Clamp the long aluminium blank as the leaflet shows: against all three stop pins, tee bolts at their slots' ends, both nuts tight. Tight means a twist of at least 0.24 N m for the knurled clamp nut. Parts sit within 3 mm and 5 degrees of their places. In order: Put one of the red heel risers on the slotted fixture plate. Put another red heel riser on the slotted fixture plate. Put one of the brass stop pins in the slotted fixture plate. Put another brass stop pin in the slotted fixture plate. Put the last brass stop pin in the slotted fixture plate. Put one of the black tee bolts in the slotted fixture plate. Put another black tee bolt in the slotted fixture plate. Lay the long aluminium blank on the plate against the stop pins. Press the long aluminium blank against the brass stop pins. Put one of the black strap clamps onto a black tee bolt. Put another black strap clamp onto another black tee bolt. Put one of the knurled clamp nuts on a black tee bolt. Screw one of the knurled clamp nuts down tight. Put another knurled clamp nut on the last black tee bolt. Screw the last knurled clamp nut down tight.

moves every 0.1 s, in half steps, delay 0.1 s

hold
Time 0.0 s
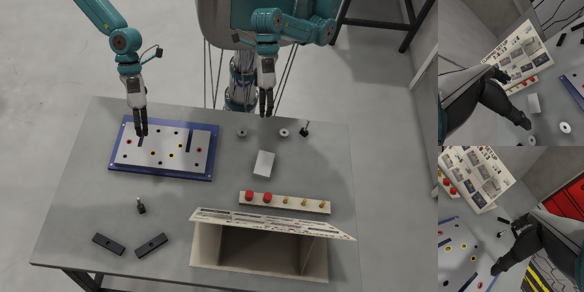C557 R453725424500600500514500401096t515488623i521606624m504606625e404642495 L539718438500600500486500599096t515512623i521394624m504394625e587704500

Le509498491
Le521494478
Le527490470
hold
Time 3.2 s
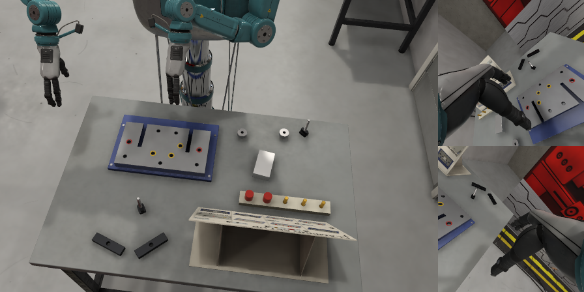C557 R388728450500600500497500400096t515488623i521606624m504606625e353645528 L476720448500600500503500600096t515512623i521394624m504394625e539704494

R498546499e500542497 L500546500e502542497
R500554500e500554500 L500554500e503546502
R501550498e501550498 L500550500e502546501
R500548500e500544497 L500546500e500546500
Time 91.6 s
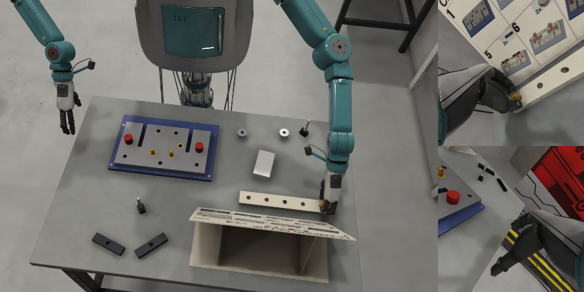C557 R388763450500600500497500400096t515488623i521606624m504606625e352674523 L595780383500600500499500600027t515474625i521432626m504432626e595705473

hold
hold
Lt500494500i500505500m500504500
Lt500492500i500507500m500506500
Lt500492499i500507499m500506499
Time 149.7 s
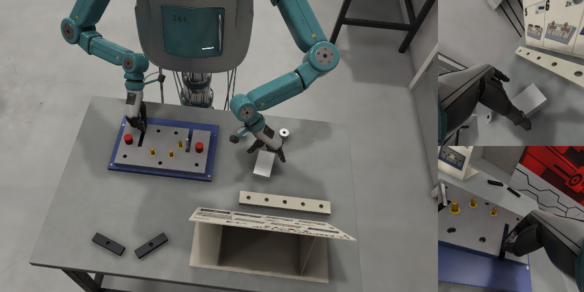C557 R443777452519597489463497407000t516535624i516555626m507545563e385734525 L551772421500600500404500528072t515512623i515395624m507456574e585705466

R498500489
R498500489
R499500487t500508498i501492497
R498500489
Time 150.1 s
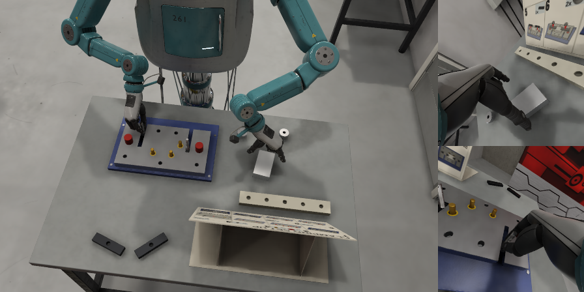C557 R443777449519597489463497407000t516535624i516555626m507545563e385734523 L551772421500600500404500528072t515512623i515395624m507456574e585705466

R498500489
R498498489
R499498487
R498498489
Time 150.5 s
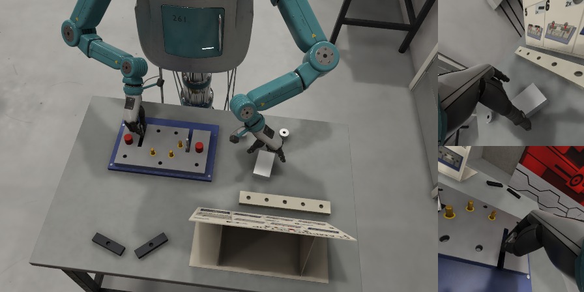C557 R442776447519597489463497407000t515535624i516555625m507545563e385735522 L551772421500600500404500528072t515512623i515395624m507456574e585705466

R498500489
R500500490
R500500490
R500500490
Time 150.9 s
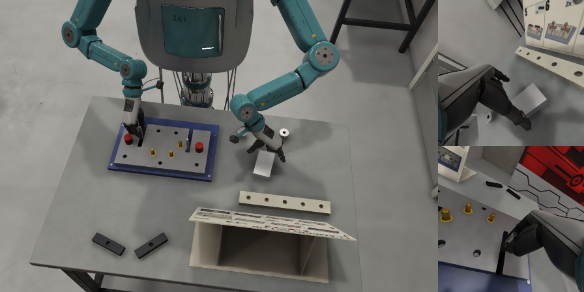C557 R442777444519597489463497407000t515535624i516555625m507545563e386735520 L551772421500600500404500528072t515512623i515395624m507456574e585705466

R498500489
R498498489
R498498489
R500498490e497496490
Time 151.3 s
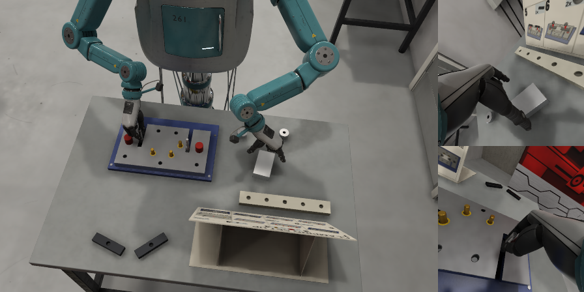C557 R442776442519597489463497407000t515535624i516555625m507545563e386735519 L551772421500600500404500528072t515512623i515395624m507456574e585705466

R500500490
R498500489
R498500489
R498498489
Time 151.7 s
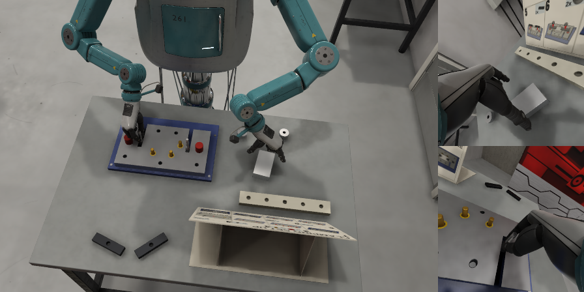C557 R442777440519598489463497407000t515535624i516555625m507545563e386734517 L551772421500600500404500528072t515512623i515395624m507456574e585705466

R500498490
R500500490
R499500492
R499500494
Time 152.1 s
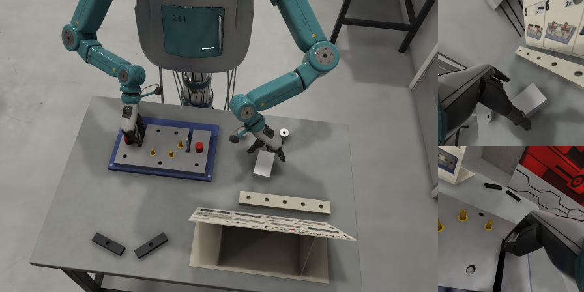C557 R442777438519597489463497407000t515535624i516555625m507545563e387735516 L551772421500600500404500528072t515512623i515395624m507456574e585705466

R499500494
R497498493
R500500500
hold
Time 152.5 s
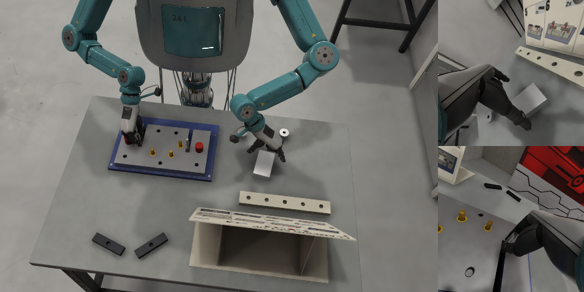C557 R441776437519597489463497407000t515534625i516554625m507545563e387735515 L551772421500600500404500528072t515512623i515395624m507456574e585705466

Rt502510497i501495498
R500500500
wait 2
Rt501506498i500496499
Rt500501500i500499500
Rt500499500i500501500
Rt500499500i500501500
Rt500498500i500502500
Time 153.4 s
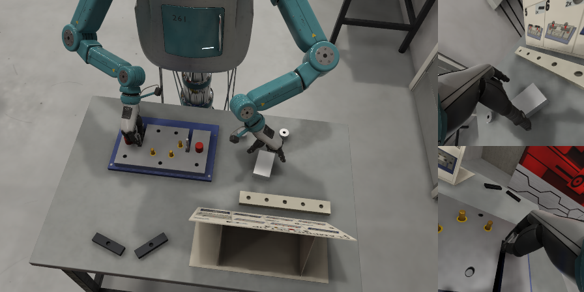C557 R442776437519597489463497407002t515533625i516556625m507545563e387735516 L551772421500600500404500528072t515512623i515395624m507456574e585705466

Ri500503500
Rt500494500i499508500m500500502
Rt500493499i499510500m500497504
Rt500495499m500499507
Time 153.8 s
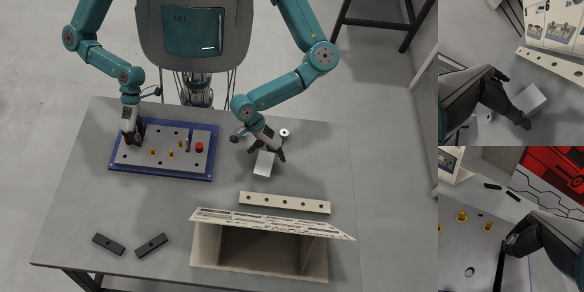C557 R441776437519597489463497407011t515527625i516563625m507544565e387735516 L551772421500600500404500528072t515512623i515395624m507456574e585705466

Rt500499500m500500504
Rm500500503
Rm500500502
hold
Rm500500502
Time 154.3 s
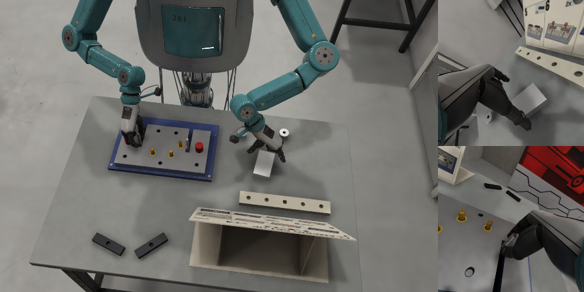C557 R442776437519597489463497407013t515526625i515567625m507543571e387735516 L551772421500600500404500528072t515512623i515395624m507456574e585705466

Rm499500502
Rm499500502
Rm500500502
hold
Rm500501502 Li501499500m499500507
Li503499500m498494525
Li505499500m498469544
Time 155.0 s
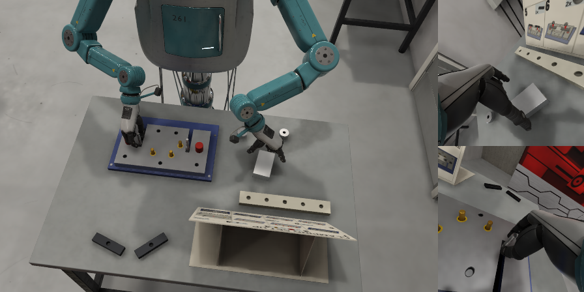C557 R442776437519597489463497407014t515526625i515567625m506543574e387735516 L551772421500600500404500528072t515512623i516394624m507456585e585705466

Li505500500m496445541
Lm498453522
Lm502468505
Lm502485500
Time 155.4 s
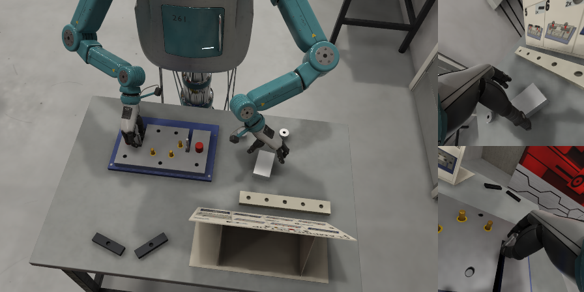C557 R442776437519597489463497407014t515526625i515567625m506544574e387735516 L551772421500600500404500528096t515512623i521398625m503402626e585705466

hold
R500496500i500501500 Li500496499
R500486500 L500502500
R500472500t500499500 L500504500t500499501i500499500
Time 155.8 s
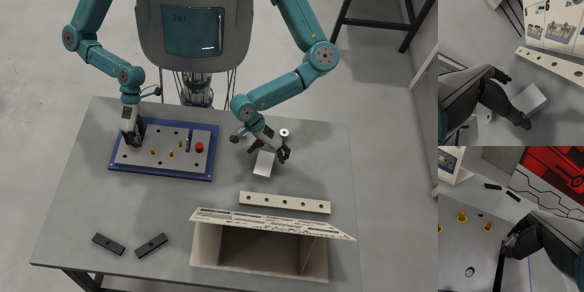C557 R442775437519597489463497407014t515526625i515568625m506544574e387735515 L551772421500600500404500528096t515512623i521396625m504394626e585705466

R497456500 L500508500t500495502i500503501m500502500
R496440499t500498500i499502500 L501510498t500497501i500502501m500503500
R489428495t500498500 L501512498t500496502i500502501m500501500
R480430486499498502500t500497500i500503500 L503514500t500499500i500498499
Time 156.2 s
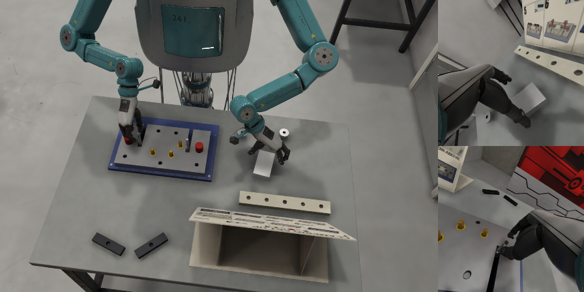C557 R441763437519597489463496407017t515525625i515569625m506544575e385733512 L551774421500600500404500528096t515508624i521399626m504396626e585706467

R463452473501492506500t500493500i500507500 L502514501i500499500
R448476463504484508500t500497500i500502500e459460475 L500514500t500496501i500501500m500502500
R437492455505482511500t500494500i500506500 L500516500t500498500i500504500
R431498448503482510500t500498500i500502500 L500516500502498501500t500497500i500505500m500504500
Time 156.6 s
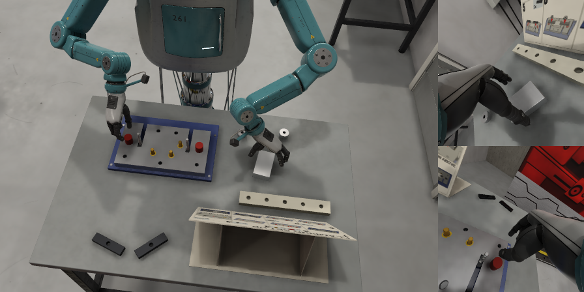C557 R430757430515599492472496404024t515520625i515574625m506544575e378726508 L551777421500600500404500528091t515505625i521400626m504397626e584708467

R431500446503482510500t501493500i500507500 L502518501m500504500
R430498447503482510500t501498500i500502500 L500520500500500500500t500497500i500503500m500504500
R428498446503482510500t500493500i500506500 L500520500m500504500
R428498446503482510500t500498500i500502500 L500518500t500497500i500503500m500504500
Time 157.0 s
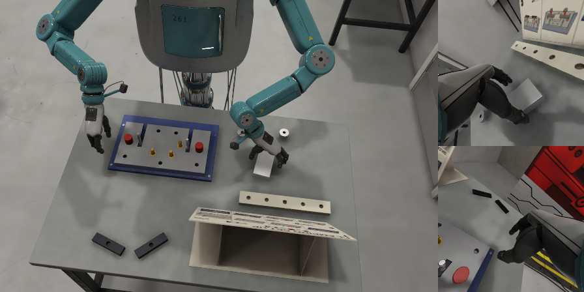C557 R415757419509600496485498401032t515514625i515580626m506544575e372718504 L551781421500600500404500528084t515502625i521405625m504402626e583709467

R432500451503484510500t500493500i500507500 L500520500m500504500
R437500457501486508500t500497500i500502500 L500520500t500498500m500500499
R447500464500488507500t500493500i500507500 L500516500t500501500m500500499
R458498470501490506500t500496500i500503500 L500512500t499500500
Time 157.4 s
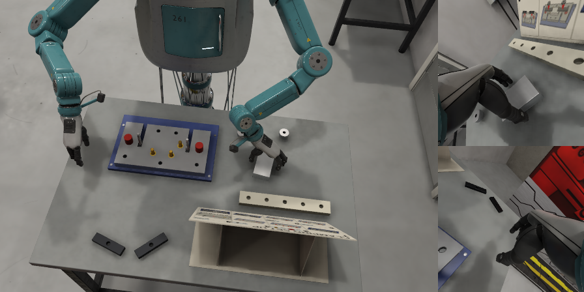C557 R401757409502600499497499400043t515507625i515587626m506544575e370713500 L551785421500600500404500528080t515501625i521407625m504404625e582711468

R469498475501492506500t500492500i500508500 L500508500t500496500i500503500m500502500
R478498482t500488500i500511500 L500506500t500498500i500502500m500504501
R490500493t500485499i500514499 Lt500498500i500502500m500502500
R498500499500498500500t500488498i500511498 Lt500501500i500499500m500501500
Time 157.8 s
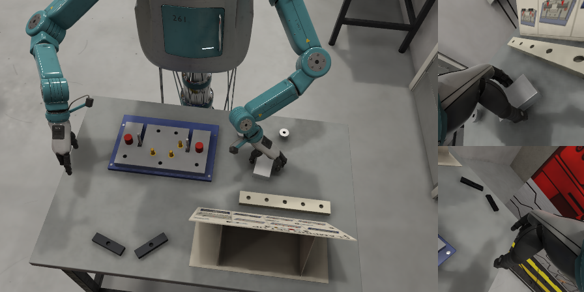C557 R397756406501600499500499400062t515495625i515599625m506544575e370711498 L551786421500600500404500528075t515498625i521409625m504407625e581712468

R500500500 Lt500500499m500501500
hold
hold
hold
Lt500500501
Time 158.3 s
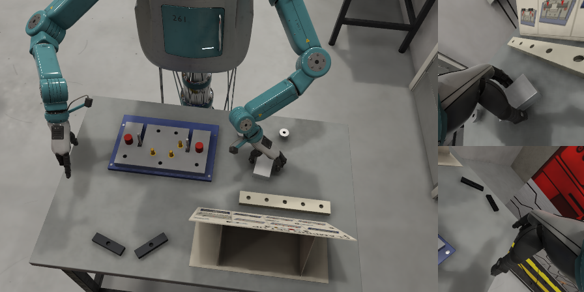C557 R397756406501600499501499400071t515488623i515604624m506544575e370711498 L551786421500600500404500528075t515498625i521408625m504408625e581712468

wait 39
Li500501500m500502500
Lt500497500i500505500m500505500
hold
Lt500497500i500505500m500505500
Lt500497500i500505500m500505500
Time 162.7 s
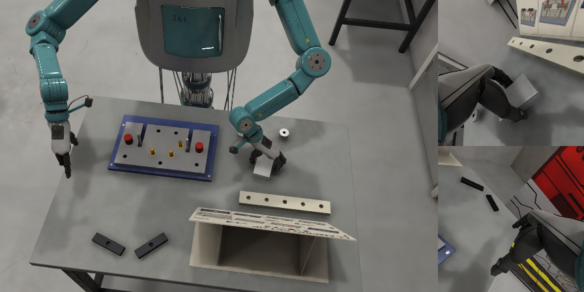C557 R397756406501600499501499400071t515488623i515604624m506544575e370711498 L551786421500600500404500528068t516496625i521412625m504413625e581712468

Lt500497500i500505500m500505500
Lt500497500i500505500m500505500
Lt500497500i500505500m500505500
Lt500497500i500505500m500505500
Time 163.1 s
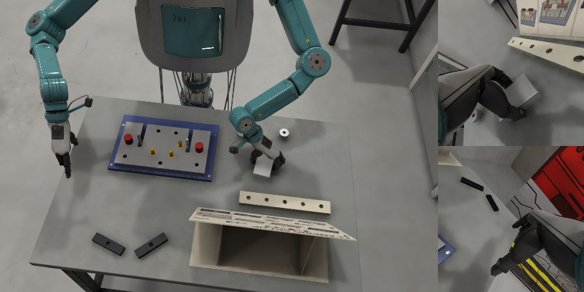C557 R397756406501600499501499400071t515488623i515604624m506544575e370711498 L551786421500600500404500528058t516492625i521419625m504419625e581712468

Lt500497500i500505500m500505500
Lt500499500i500501500m500501500
Lt500493499i500504499m500502499
Lt500486499i500508499m500504499
Lt500484499i500510499m500505499
Lt501483499i500512499m500508499
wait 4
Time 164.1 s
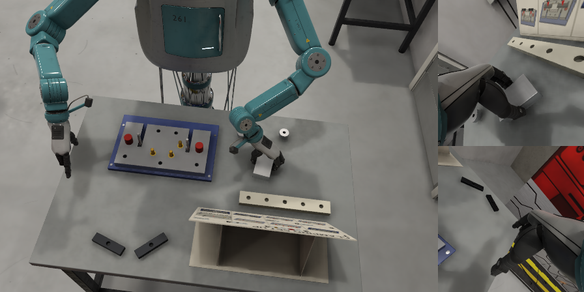C557 R397756406501600499501499400071t515488623i515604624m506544575e370711498 L551786421500600500404500528053t516490625i521422626m505422626e581712468

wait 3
L499498502
L499494502
L499490502
L498486499
L501486498
L501486498
